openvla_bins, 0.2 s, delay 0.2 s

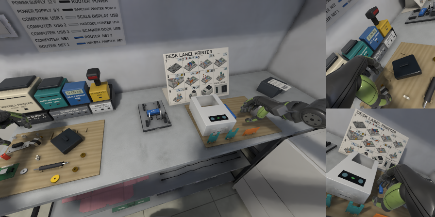R 353 26 569, -25 53 81, -9 -85 52, 30, tips 15 24 124, 21 69 126, 4 69 125, -12 70 122, -28 72 109. L -542 93 496, 10 68 73, -30 72 -63, 60, tips 15 -9 124, 24 -84 125, 6 -84 126, -9 -40 66, -21 -39 60. Base. Head 0 44. Camera 1381, 0 -72 -69

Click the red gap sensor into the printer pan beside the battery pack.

128 128 128 128 128 128 79 128 128 128 128 128 128 128 128 128 128 128 128 128 128 128 97 145 135 125 132 141 159 128 128 128 128 128 128 128 128 128 128 128 128 128 128 128 128 128 128 128 128
